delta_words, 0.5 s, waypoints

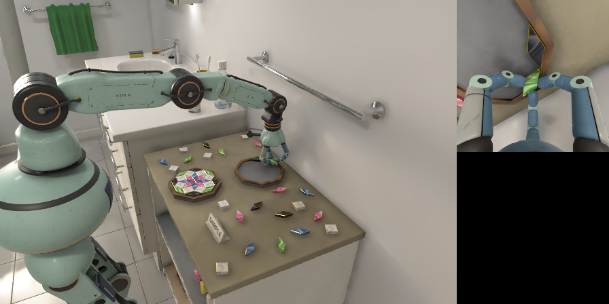R 165 710 1132, 5 100 3, 71 -6 70, 21, tips 0 -21 133, 14 9 132, -15 9 132. Base. Camera 732, 0 51 86, 100 1 0

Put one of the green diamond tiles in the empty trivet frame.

R right 1 away 2 close 15t500508496i498494497m501494498 B500500500
